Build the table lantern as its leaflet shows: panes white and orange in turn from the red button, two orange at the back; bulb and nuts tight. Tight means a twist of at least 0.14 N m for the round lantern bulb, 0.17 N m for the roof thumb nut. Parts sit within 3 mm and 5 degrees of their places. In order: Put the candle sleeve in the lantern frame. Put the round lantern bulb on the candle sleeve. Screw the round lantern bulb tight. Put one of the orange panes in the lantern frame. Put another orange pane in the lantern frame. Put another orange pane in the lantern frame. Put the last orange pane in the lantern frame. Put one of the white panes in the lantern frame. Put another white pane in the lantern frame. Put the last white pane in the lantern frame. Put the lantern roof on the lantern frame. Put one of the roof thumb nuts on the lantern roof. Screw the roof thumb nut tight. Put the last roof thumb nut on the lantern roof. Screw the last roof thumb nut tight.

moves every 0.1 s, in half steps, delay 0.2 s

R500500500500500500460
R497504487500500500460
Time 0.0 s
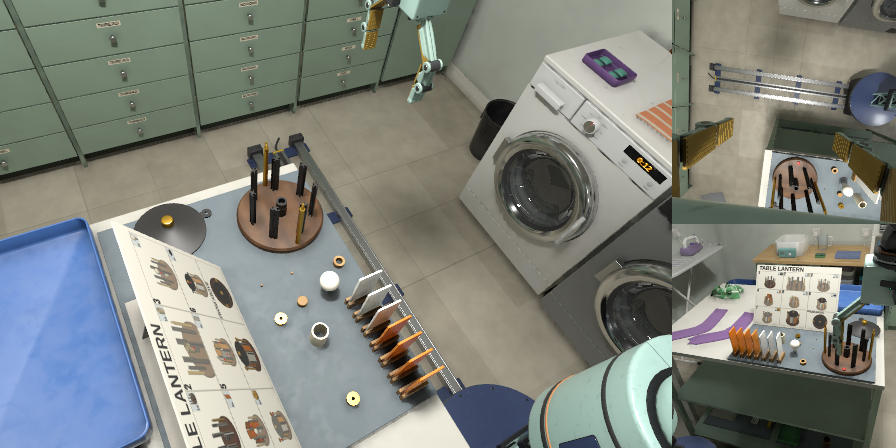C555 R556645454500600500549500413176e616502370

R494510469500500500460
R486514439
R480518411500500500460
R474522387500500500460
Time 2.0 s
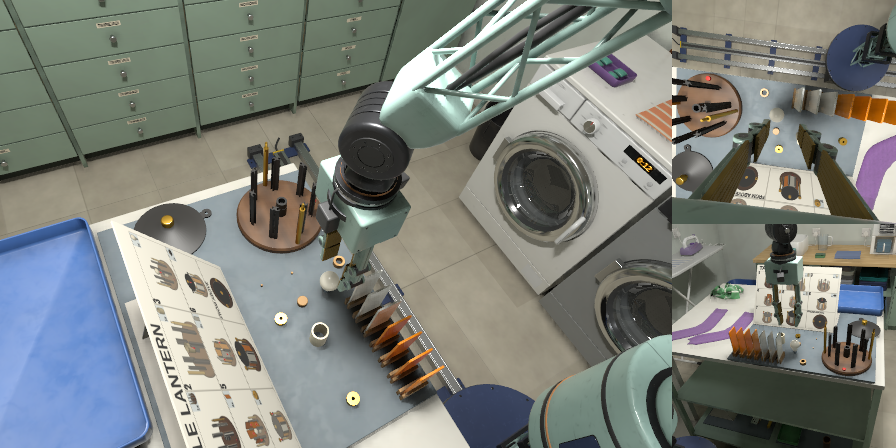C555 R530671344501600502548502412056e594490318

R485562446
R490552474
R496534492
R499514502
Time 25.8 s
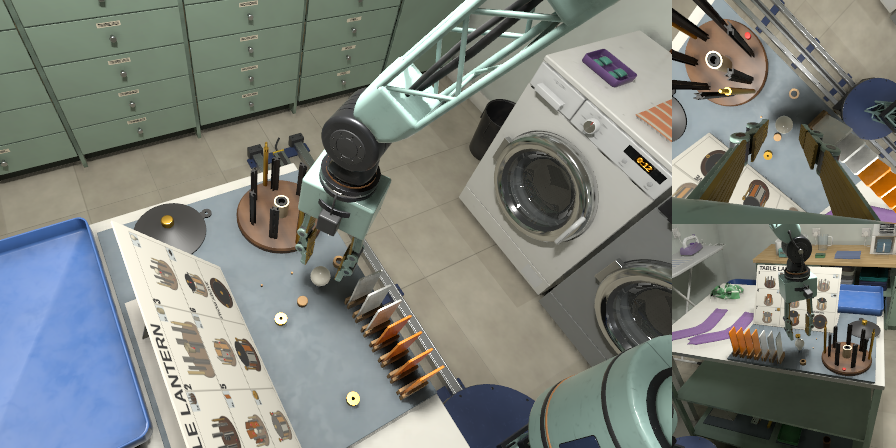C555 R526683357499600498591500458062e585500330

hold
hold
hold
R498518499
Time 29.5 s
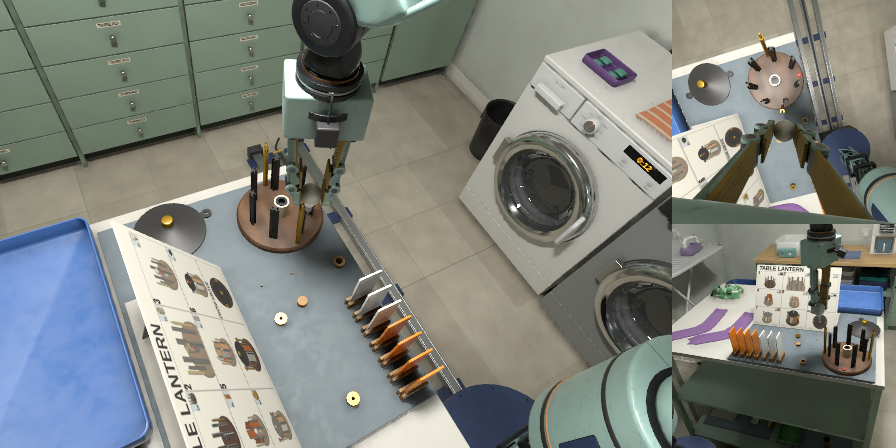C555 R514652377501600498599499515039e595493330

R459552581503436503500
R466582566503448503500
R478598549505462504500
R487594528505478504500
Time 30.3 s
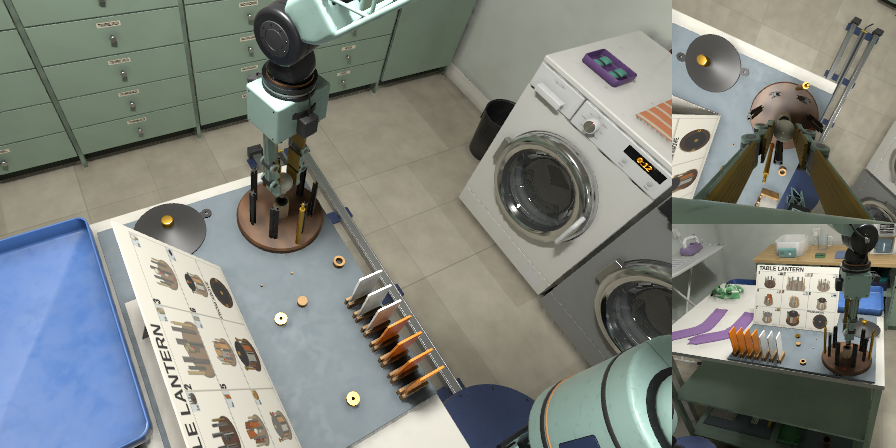C555 R503677399501600499571500570039e578516350

hold
hold
R500502500
hold
R499504502
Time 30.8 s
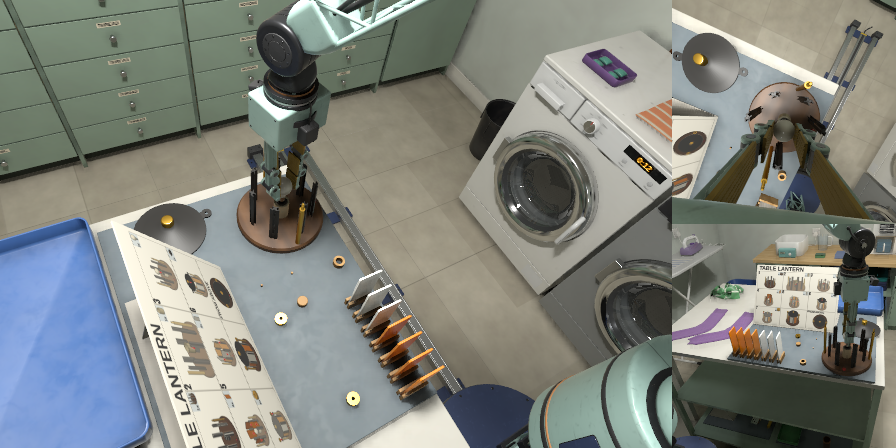C555 R503679399500600500571500570039e577517350

R499506502
R500510500
R502510501
R502510501
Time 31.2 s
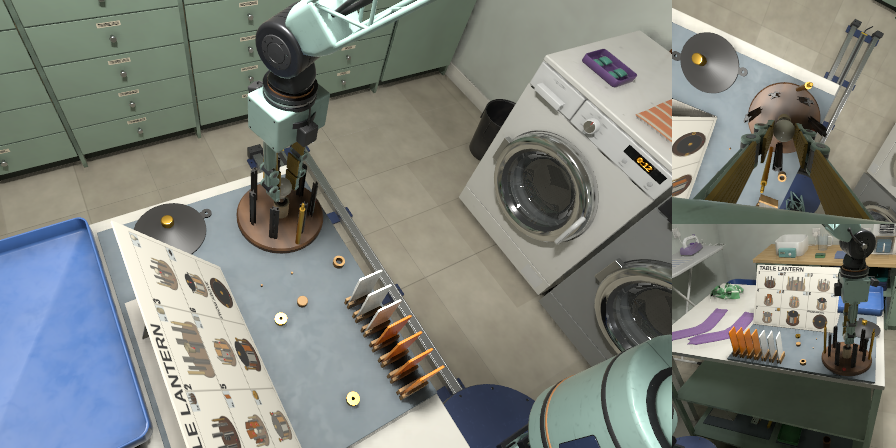C555 R503680399500600500571499570039e577517350

R500512500
R497512500
R500500500
hold
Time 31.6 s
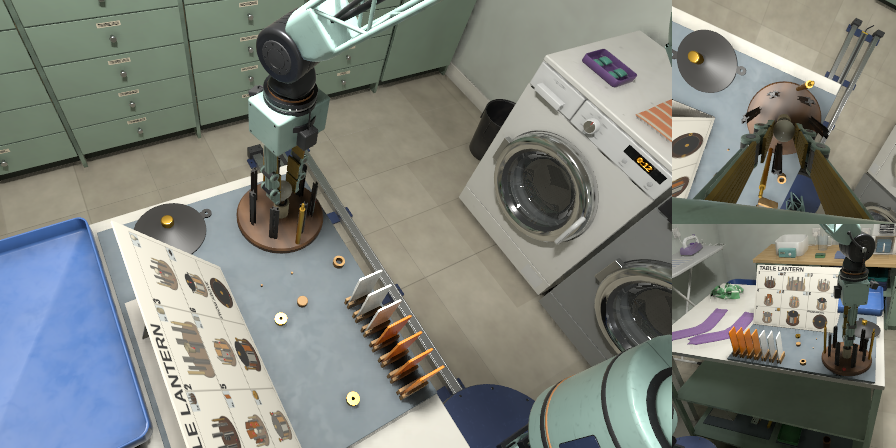C555 R503682399500600500571499570039e576518351

hold
R499500502
hold
hold
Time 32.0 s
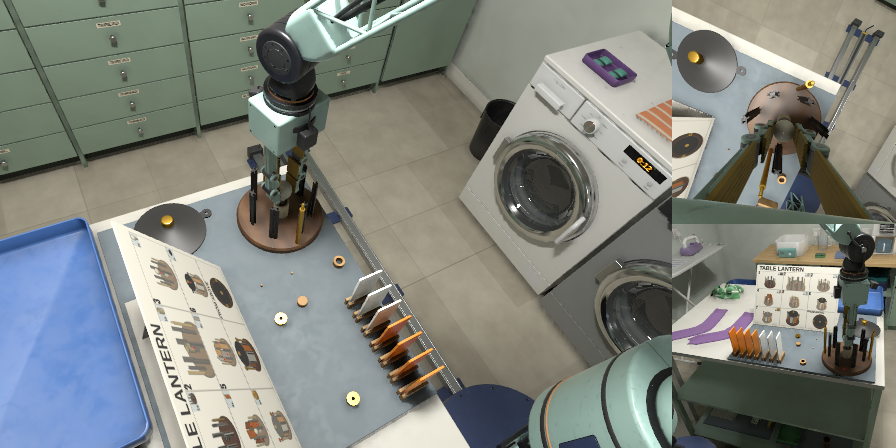C555 R503682399500600500571499570039e576518351

R499500502500516500500
R497500500500534500500
R497500500500554500500
R497500500500570500500
R497500500500578500500
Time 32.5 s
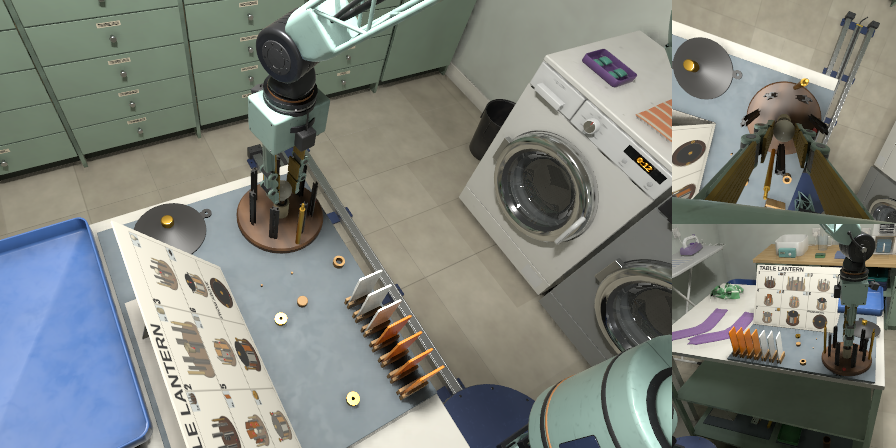C555 R503682399501600500579499561039e576519351

R497498500500578500500
R497498500500578500500
R499498502502578501500
R499498502502578501500
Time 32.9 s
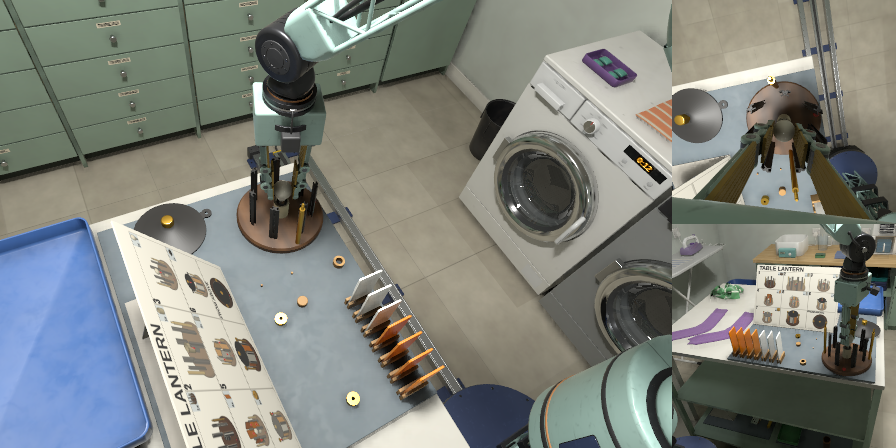C555 R503683399501600500600499509039e576519351

R499498502500580500500
R499500502500578500500
R499500502500578500500
R499500502500578500500
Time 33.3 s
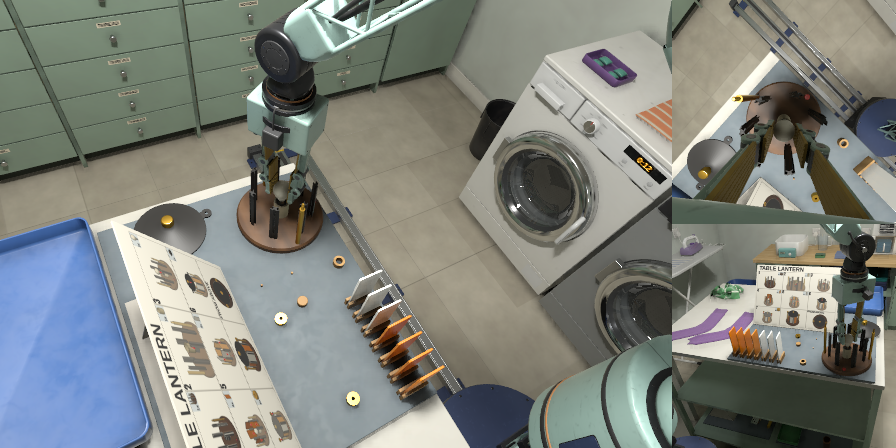C555 R503683399501600500587499450039e576519351

R500500500502578501500
R499500502502578501500
R499498502500576500500
R499498502502576501500
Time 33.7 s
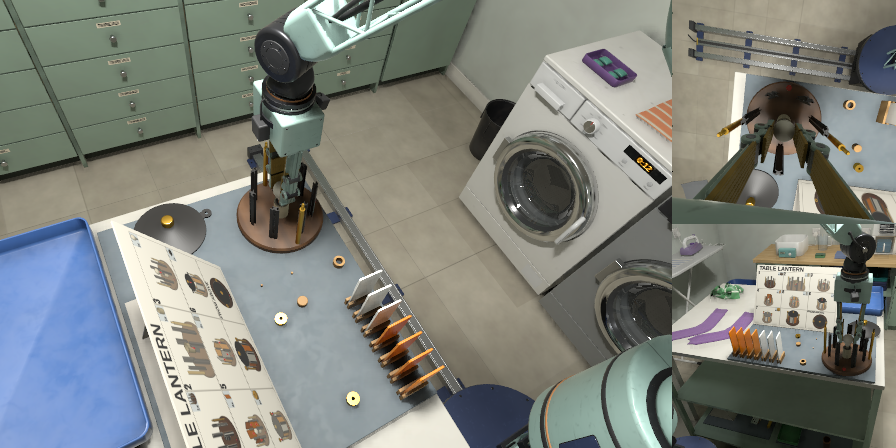C555 R503683399500600500543500410039e576519351

R499498502502578501500
R499498502500578500500
R499498502500576500500
R499500502502576501500
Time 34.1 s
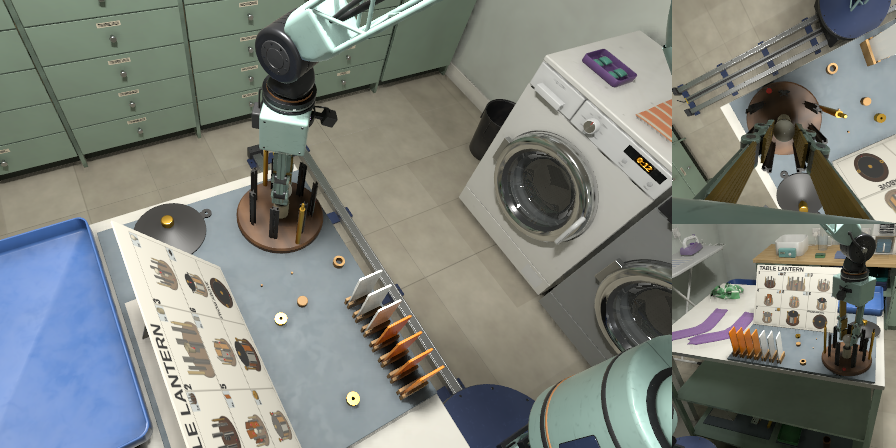C555 R503683400500600500484500401039e576519351

R500500500502578501500
R498500499500578500500
R500500500500578500500
R500500500500578500500
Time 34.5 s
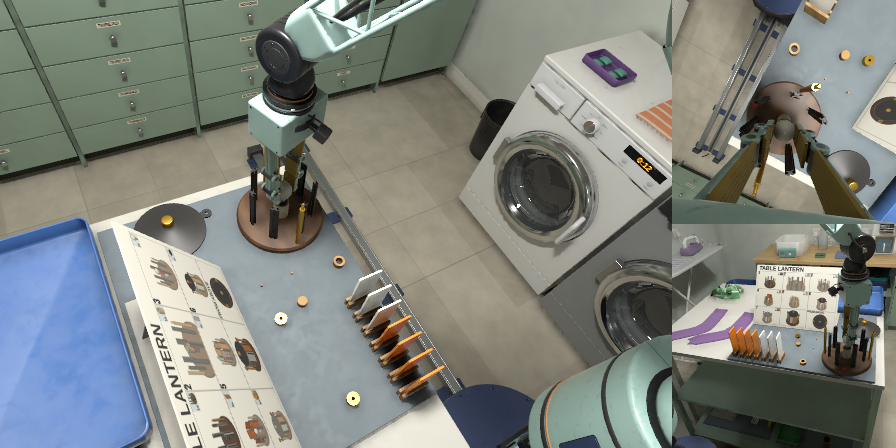C555 R503683400500600500431500428039e576519351

R500500500500578500500
R500500500500578500500
R500500500500578500500
R502500501500580500500
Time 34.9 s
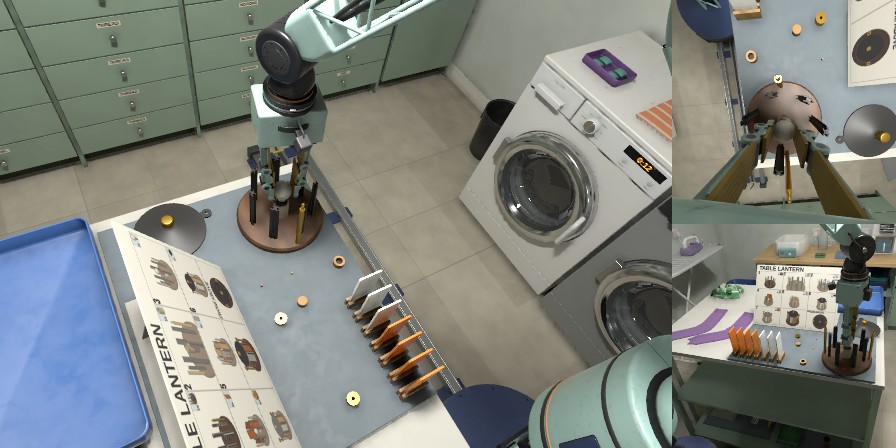C555 R503683400500600500402500480039e576519351

R500500500499580502500
R500500500500578500500
R500500500500578500500
R501500498500578500500
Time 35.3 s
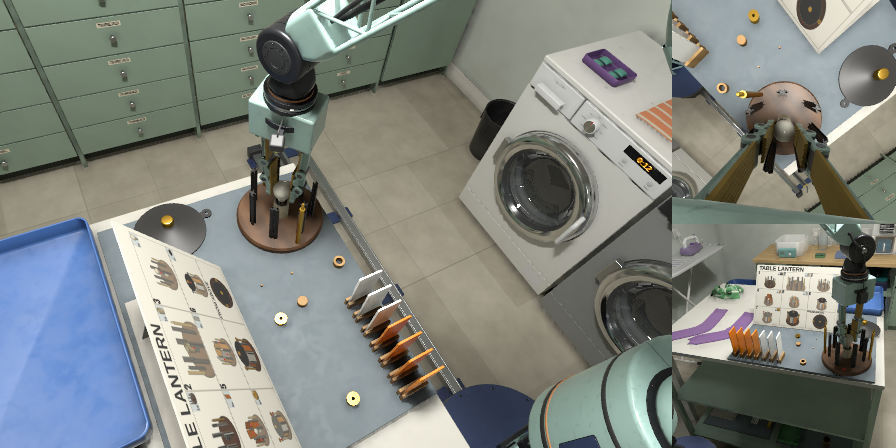C555 R503683400500600500409500540039e576519351

R500500500500578500500
R500500500500576500500
R501500498499576502500
R501500498499578502500
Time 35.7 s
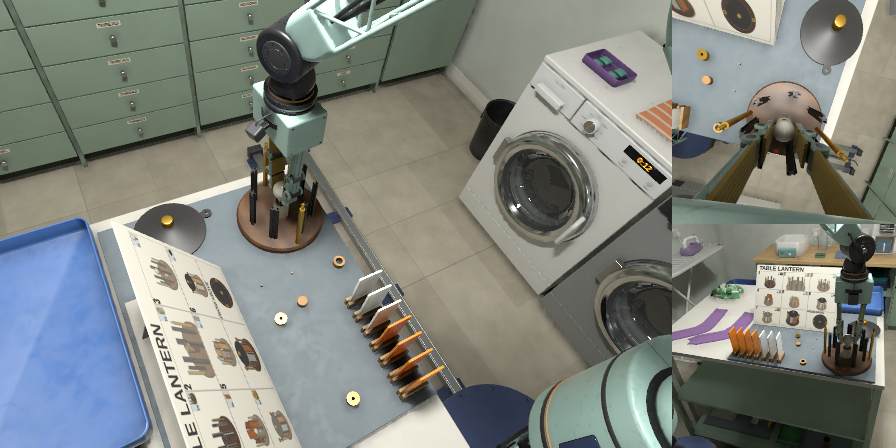C555 R503683399500600500448500585039e576519351

R500500497500578500500
R500500497500578500500
R500500497500564500500
R500500500500534500500
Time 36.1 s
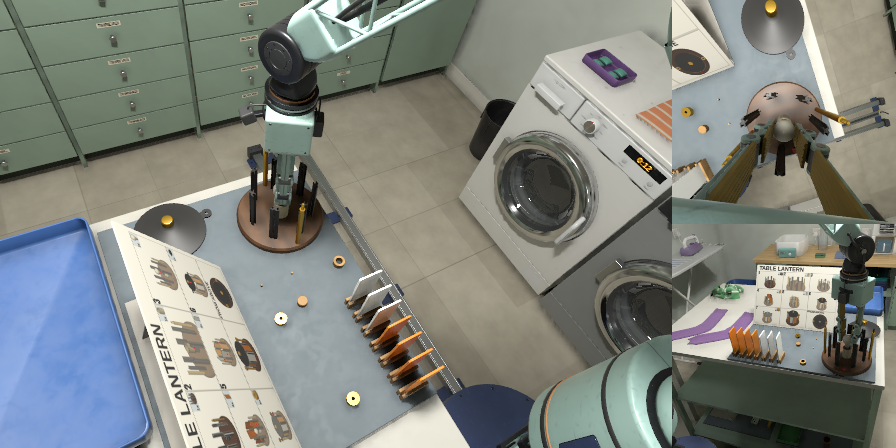C555 R503683399500600500505500600039e576519351

hold
hold
R500500500500466500514
R500500500500432500510
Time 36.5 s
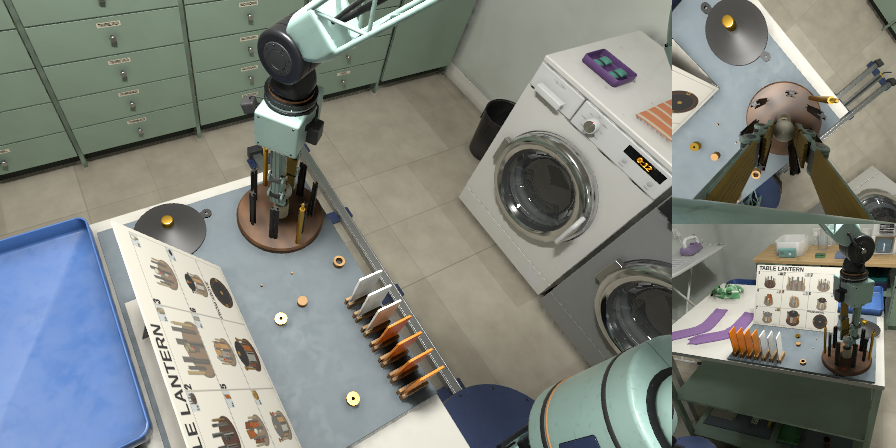C555 R503683399500600500535500594039e576519351

R500500500500420500500
R498500499500420500500
R500500500500420500500
R500500500500420500500
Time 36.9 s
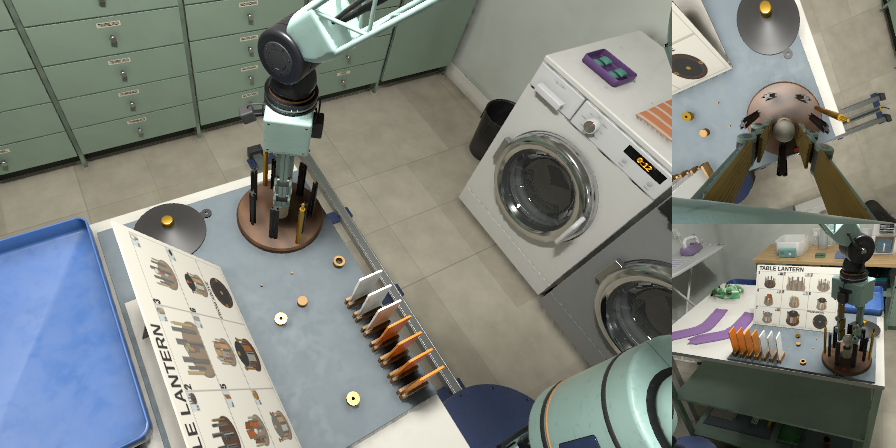C555 R503683399500600500494500600049e576519351

R500500500500420500500
R500500500500420500500
R500500500500420500500
R500500500500422500500
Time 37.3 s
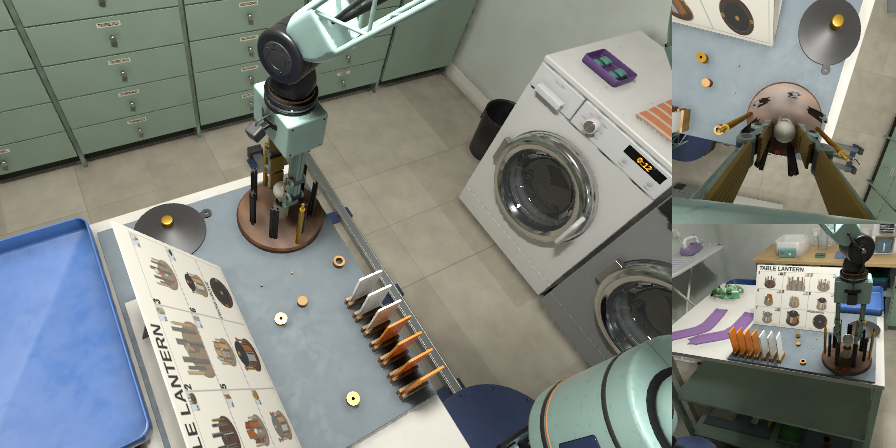C555 R503683399500600500437500578049e576519351

R500500500500422500500
R500500500500420500500
R499500502500420500500
R499500502500420500500
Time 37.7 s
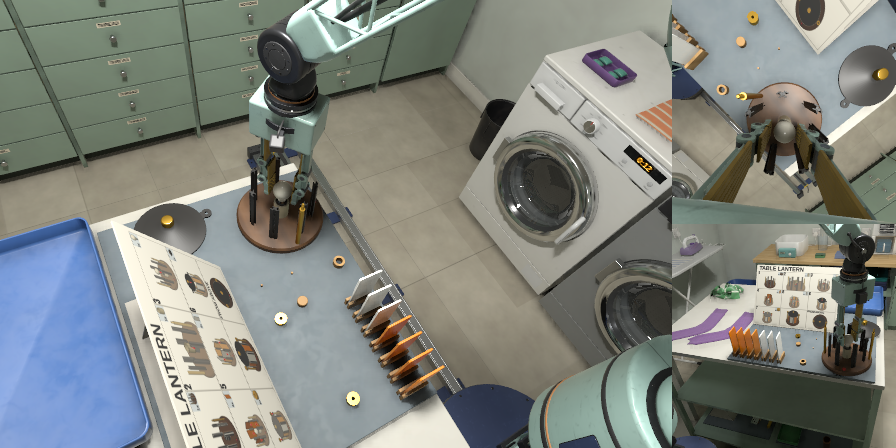C555 R503683399500600500404500527049e576519351

R500500500500422500500
R501500498500422500500
R500500500500420500500
R500500500500420500500
